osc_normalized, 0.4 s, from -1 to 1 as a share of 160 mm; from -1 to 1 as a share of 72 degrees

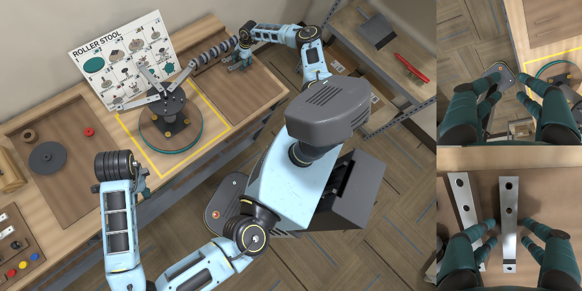R 443 -550 810, 0 0 -100, -93 36 0, 42, tips 19 -29 131, 19 29 131, -19 29 131, -19 -29 131. L 396 268 1127, 0 -1 -100, 80 -60 0, 26, tips 18 21 131, 19 -21 131, -19 -21 131, -19 21 131. Base. Camera 177 303 1861, 11 -34 -93, -86 -51 9

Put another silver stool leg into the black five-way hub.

[0.000, 0.000, 0.000, 0.000, 0.000, 0.000, 0.60, 0.000, 0.076, 0.000, 0.000, -0.075, 0.000, 0.000, -0.076, 0.000, 0.000, 0.076, 0.000, 0.000, 0.000, 0.000, 0.000, 0.000, 0.000, 0.53, 0.000, 0.000, 0.000, 0.000, 0.000, 0.000, 0.000, 0.000, 0.000, 0.000, 0.000, 0.000, 0.000, 0.000, 0.000]
